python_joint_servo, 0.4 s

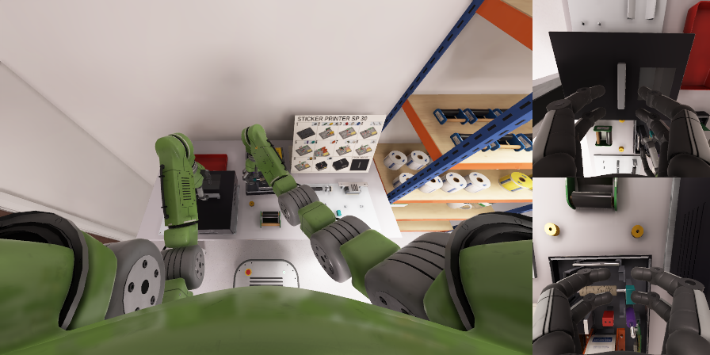R joints -27 31 14 49 135 134 65, 506 43 85, -22 -2 -98, -6 100 -1, 25, tips 18 -21 131, 18 20 131, -18 20 130, -18 -20 130. L joints 10 -38 82 69 120 148 -70, 413 255 188, 0 0 -100, 100 0 0, 46, tips 18 31 147, 18 -31 146, -18 -31 147, -18 31 146. Torso joints 848. Base. Head 0 60. Camera 100 2 827, 50 0 -87, 0 -100 0
right.servo_j([-0.472, 0.533, 0.249, 0.863, 2.358, 2.340, 1.127])
right.gripper.move(0.025)
right.move_thumb(0.018, -0.021, 0.131)
right.move_index(0.018, 0.020, 0.131)
right.move_middle(-0.018, 0.020, 0.130)
right.move_ring(-0.018, -0.020, 0.130)
left.servo_j([0.168, -0.657, 1.425, 1.204, 2.086, 2.590, -1.221])
left.gripper.move(0.046)
left.move_thumb(0.018, 0.031, 0.147)
left.move_index(0.018, -0.031, 0.146)
left.move_middle(-0.018, -0.031, 0.147)
left.move_ring(-0.018, 0.031, 0.146)
torso.move(0.848)
base.move(0.000, 0.000, 0.000)
head.move(0.002, 1.048)

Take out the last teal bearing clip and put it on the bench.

right.servo_j([-0.491, 0.616, 0.163, 0.809, 2.446, 2.216, 1.222])
right.gripper.move(0.024)
right.move_thumb(0.018, -0.020, 0.131)
right.move_ring(-0.018, -0.021, 0.130)
left.servo_j([0.168, -0.659, 1.426, 1.205, 2.086, 2.591, -1.221])
left.gripper.move(0.047)
left.move_index(0.018, -0.032, 0.146)
left.move_middle(-0.018, -0.032, 0.146)
